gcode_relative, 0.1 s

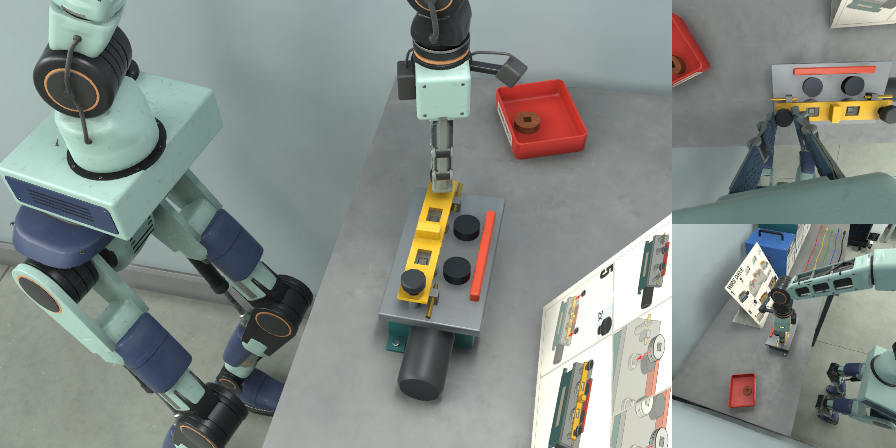R 509 88 134, 0 0 -100, 40 -91 0, 28. Camera 772 -605 862, -36 57 -74, 89 44 -10

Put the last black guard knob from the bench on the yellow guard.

G91 G1 X0.0 Y0.0 Z0.0 A0.0 B0.0 C-4.0 S0.0
